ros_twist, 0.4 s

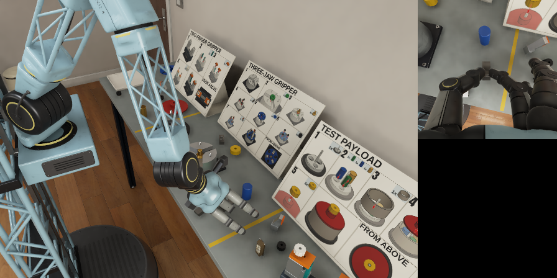R 477 -377 73, 55 14 -82, 24 -97 0, 4, tips 0 -16 175, 30 95 176, 0 11 178, -30 95 176. Camera 157 -909 784, 36 71 -61, 90 -45 0

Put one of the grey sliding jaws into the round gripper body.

twist: {linear: {x: 0.005, y: 0.044, z: 0.038}, angular: {x: 0.00, y: 0.00, z: 0.17}}
gripper: {position: 0.000}
thumb: {thumb_x: 0.000, thumb_y: 0.003, thumb_z: -0.001}
index: {index_x: 0.000, index_y: 0.000, index_z: 0.000}
middle: {middle_x: 0.000, middle_y: -0.004, middle_z: -0.003}
ring: {ring_x: 0.000, ring_y: 0.000, ring_z: 0.000}
